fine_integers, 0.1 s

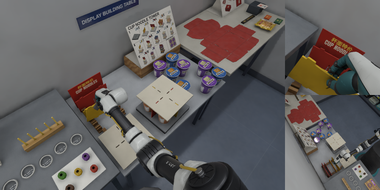R 638 -249 172, 19 16 -97, 98 -4 19, 0, tips 15 41 124, 24 55 125, 7 55 125, -10 41 64, -21 40 59. Base. Camera 79 -62 975, 44 -40 -80, -67 -74 0
63816,-24931,17226,22222,21610,3960,0,1472,4087,12436,2412,5510,12532,653,5503,12540,-1000,4061,6438,-2113,3951,5851,0,0,0

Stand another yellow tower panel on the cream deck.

63796,-25481,20074,22467,21293,3815,0,1757,6382,11426,2137,4469,12096,576,4473,11974,-995,4060,6142,-2102,3947,5611,7,10,1
